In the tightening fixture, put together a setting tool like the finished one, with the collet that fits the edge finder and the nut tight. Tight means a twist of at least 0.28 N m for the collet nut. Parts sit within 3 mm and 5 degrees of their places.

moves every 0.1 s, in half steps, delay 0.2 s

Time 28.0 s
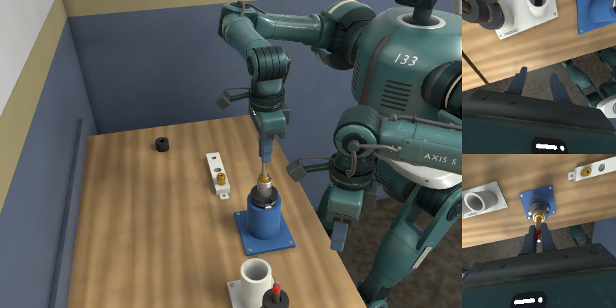C537 R516639427500600500479500598011e502590500 L544642374500600500534501594047e615590349

R498538501
R498526501
R500512500
hold
hold
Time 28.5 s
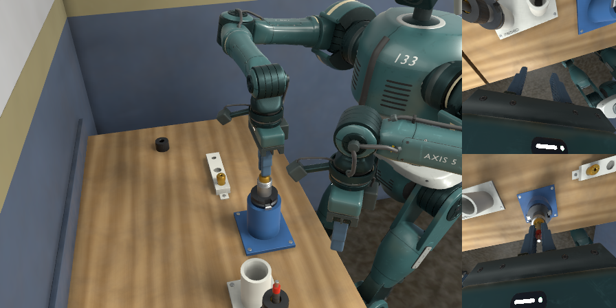C537 R516648427500600500479500598011e501594501 L544642374500600499534501594047e615590349

R499504498500500500514
hold
hold
R500500500
R501484502
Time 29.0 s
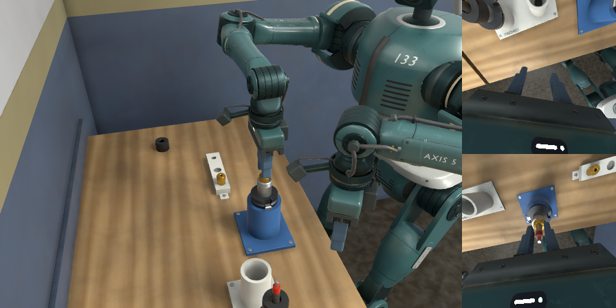C537 R516648426500600500479500598025e501595500 L544642374500600500534501594047e615590349

R500456500500502500500
R499428498
R500408500500502500500
R486424518500504500535
R463468547500504500500
